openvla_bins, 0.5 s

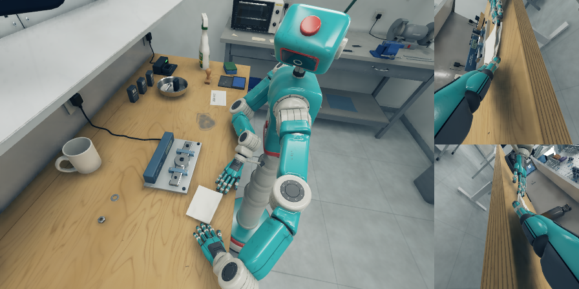R 48 139 689, -22 82 52, -50 37 -79, 20, tips 37 69 49, 18 96 63, 3 101 67, -11 95 64, -27 81 56. L -16 285 529, -28 62 73, 33 78 -54, 20, tips 36 -69 49, 17 -94 64, 3 -102 66, -12 -97 63, -26 -81 56. Camera 1550, 6 -68 -73

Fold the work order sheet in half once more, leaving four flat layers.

126 135 128 128 128 128 80 128 128 128 128 128 128 128 128 128 128 128 128 128 128 128 128 128 128 128 128 128 80 128 128 128 128 128 128 128 128 128 128 128 128 128 128 128
